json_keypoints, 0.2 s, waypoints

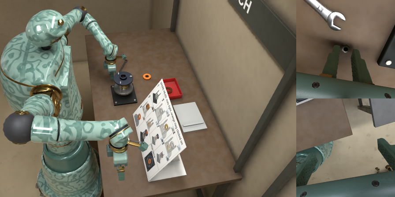R 330 -465 319, 0 0 -100, 0 -100 0, 110. L 313 322 26, -1 0 -100, 9 -100 0, 22. Base. Camera 322 -1011 1290, 12 66 -74, 99 -12 5
{"right": {"points": [329.2, -464.5, 439.3, 329.6, -399.8, 319.2, 329.9, -529.8, 319.5]}, "left": {"points": [314.3, 322.2, 146.4, 315.1, 300.7, 26.5, 311.3, 342.7, 26.3]}, "base": [0.0, 0.0, 0.000]}

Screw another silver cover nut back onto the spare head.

{"right": {"points": [329.2, -464.7, 439.3, 329.6, -399.9, 319.2, 329.9, -529.9, 319.4]}, "left": {"points": [313.6, 321.7, 135.0, 314.8, 299.9, 15.1, 311.0, 342.3, 14.9]}, "base": [0.0, 0.1, 0.000]}
